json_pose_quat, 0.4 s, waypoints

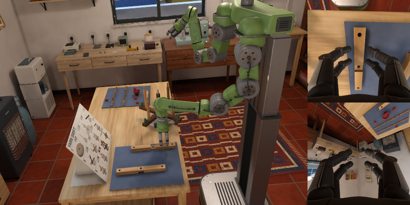R 355 -647 472, 54 -47 -70, 65 76 0, 30, tips 18 -23 146, 18 23 146, -18 23 147, -18 -23 147. L 492 103 55, 0 0 -100, 1 100 0, 37, tips 19 27 146, 18 -26 146, -18 -26 146, -18 26 147. Base. Camera 530 1345 1032, 0 -87 -50, -100 4 -7
{"right": {"position": [0.355, -0.647, 0.472], "rotation": [0.364, 0.322, 0.863, -0.136], "gripper": 0.030, "thumb": [0.018, -0.023, 0.146], "index": [0.018, 0.023, 0.146], "middle": [-0.018, 0.023, 0.147], "ring": [-0.018, -0.023, 0.147]}, "left": {"position": [0.492, 0.103, 0.055], "rotation": [0.002, -0.003, -1.000, -0.001], "gripper": 0.037, "thumb": [0.019, 0.027, 0.146], "index": [0.018, -0.026, 0.146], "middle": [-0.018, -0.026, 0.146], "ring": [-0.018, 0.026, 0.147]}, "base": [0.000, 0.000, 0.000]}

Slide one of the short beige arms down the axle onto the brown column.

{"right": {"middle": [-0.018, 0.022, 0.146]}, "left": {"position": [0.488, 0.104, 0.046], "rotation": [0.000, 0.001, -1.000, 0.002], "thumb": [0.019, 0.026, 0.146], "middle": [-0.018, -0.025, 0.146]}}
